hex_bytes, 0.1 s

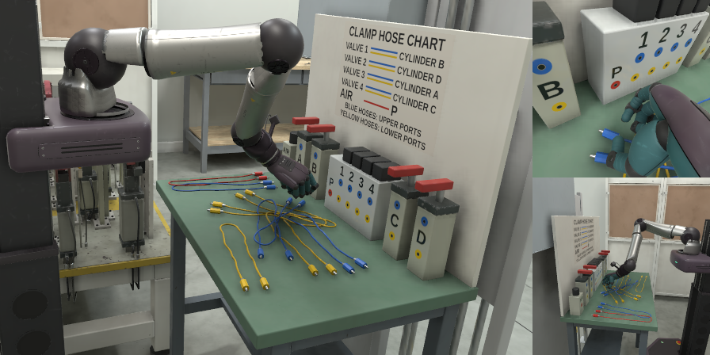R 124 490 1294, 22 87 44, 90 0 -44, 11, tips 18 28 106, 18 65 107, 7 44 74, -10 40 66, -22 39 60. Base. Camera 1393, 2 33 94, 100 -7 0

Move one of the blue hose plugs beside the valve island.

80381081A800800800E26800800800800800800800800800800800800800800800800800800
